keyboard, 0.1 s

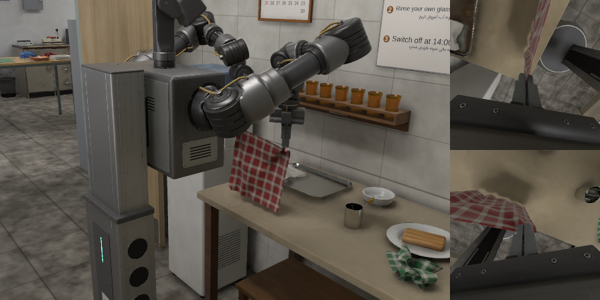R 209 426 1409, 0 100 0, 97 1 -23, 1. L 59 425 1536, 0 100 0, -65 0 -76, 2. Base. Camera 689, 1 31 95, 100 -2 0

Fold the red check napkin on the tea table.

R> d3 f4 w3 e1 x1 L> d3 f5 w4 z3
